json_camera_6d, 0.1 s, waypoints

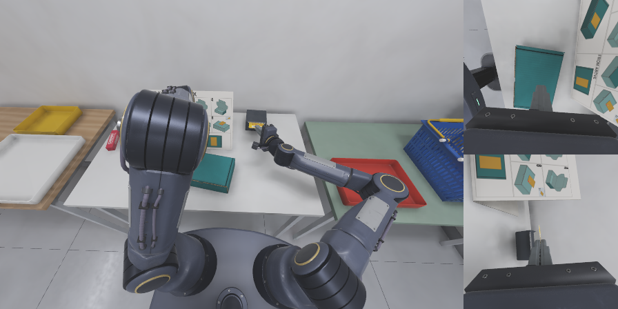R 125 -127 782, -34 -58 74, 4 -80 -61, 0. L -153 -33 661, 0 60 80, 16 -79 59, 0. Base. Camera 710, 0 -59 -80
{"right": {"position": [0.125, -0.127, 0.782], "rotation": [-0.941, 0.175, -0.290, 0.039, -0.795, -0.605], "gripper": 0.000}, "left": {"position": [-0.153, -0.033, 0.661], "rotation": [-0.987, -0.129, 0.095, 0.160, -0.793, 0.588], "gripper": 0.000}, "base": [0.000, 0.000, 0.000]}

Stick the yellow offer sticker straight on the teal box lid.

{"right": {"position": [0.109, -0.075, 0.747], "rotation": [-0.946, 0.175, -0.273, 0.040, -0.773, -0.633], "gripper": 0.000}, "left": {"position": [-0.153, -0.032, 0.662], "rotation": [-0.987, -0.128, 0.095, 0.160, -0.793, 0.588], "gripper": 0.000}, "base": [0.000, 0.000, 0.000]}
